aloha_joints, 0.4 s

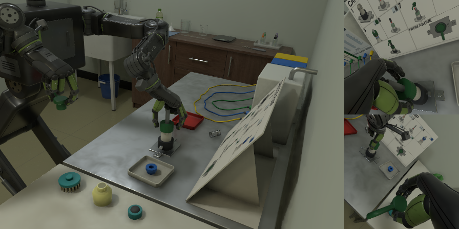R joints 69 75 -42 144 -99 88 -129, 341 -232 224, -1 0 -100, 97 26 -1, 30, tips 15 23 124, 24 68 126, 6 69 125, -10 43 56, -22 42 51. L joints 90 10 -98 86 55 -92 106, 547 14 92, 0 0 -100, -88 -47 0, 56, tips 15 -11 124, 24 -82 125, 7 -82 126, -10 -40 66, -22 -39 60. Torso joints 373. Base. Camera 910 -747 563, -37 81 -46, 89 45 7
[1.569, 0.177, -1.704, 1.501, 0.953, -1.612, 1.848, 0.58, 0.015, -0.011, 0.124, 0.024, -0.082, 0.125, 0.007, -0.082, 0.126, -0.010, -0.040, 0.066, -0.022, -0.039, 0.060, 1.211, 1.302, -0.727, 2.510, -1.729, 1.539, -2.258, 0.32, 0.015, 0.023, 0.124, 0.024, 0.068, 0.126, 0.006, 0.069, 0.125, -0.010, 0.043, 0.056, -0.022, 0.042, 0.051, 0.373, 0.000, 0.000, 0.000]

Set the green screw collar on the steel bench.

[1.582, 0.402, -1.731, 1.662, 0.968, -1.111, 1.186, 0.58, 0.015, -0.011, 0.124, 0.024, -0.082, 0.125, 0.007, -0.082, 0.126, -0.010, -0.041, 0.065, -0.021, -0.039, 0.060, 1.200, 1.308, -0.731, 2.513, -1.738, 1.529, -2.259, 0.16, 0.017, 0.041, 0.120, 0.022, 0.058, 0.123, 0.006, 0.061, 0.122, -0.010, 0.043, 0.056, -0.022, 0.042, 0.051, 0.376, 0.000, 0.000, 0.000]
